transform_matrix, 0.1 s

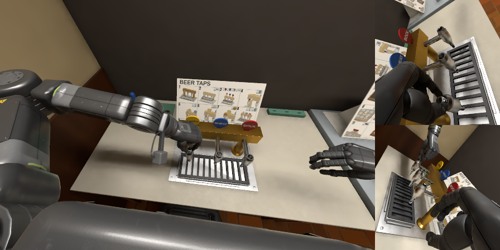R 251 -387 222, 14 38 -91, 31 86 40, 26, tips 15 26 124, 24 67 126, 7 68 126, -10 40 66, -21 39 60. L 280 25 200, 0 0 -100, -34 94 0, 3, tips 16 -34 124, 16 -59 125, 7 -44 67, -10 -41 59, -22 -40 53. Base. Head 7 52. Camera 77 7 616, 59 7 -80, 12 -99 0
right matrix: -0.939 0.314 0.137 0.251 0.343 0.859 0.381 -0.387 0.002 0.405 -0.914 0.222; gripper: 0.026; thumb: 0.015 0.026 0.124; index: 0.024 0.067 0.126; middle: 0.007 0.068 0.126; ring: -0.010 0.040 0.066; little: -0.021 0.039 0.060
left matrix: -0.940 -0.341 0.001 0.280 -0.341 0.940 -0.004 0.025 0.001 -0.004 -1.000 0.200; gripper: 0.003; thumb: 0.016 -0.034 0.124; index: 0.016 -0.059 0.125; middle: 0.007 -0.044 0.067; ring: -0.010 -0.041 0.059; little: -0.022 -0.040 0.053
base: 0.000 0.000 0.000
head: 0.119 0.902

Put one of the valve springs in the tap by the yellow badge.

right matrix: -0.939 0.314 0.137 0.251 0.343 0.859 0.380 -0.387 0.002 0.404 -0.915 0.222; thumb: 0.015 0.025 0.124; index: 0.024 0.066 0.126
left matrix: -0.940 -0.341 0.001 0.279 -0.341 0.940 -0.004 0.026 0.001 -0.004 -1.000 0.199; gripper: 0.000; thumb: 0.015 -0.034 0.124; index: 0.016 -0.058 0.125; little: -0.021 -0.040 0.053
head: 0.116 0.902
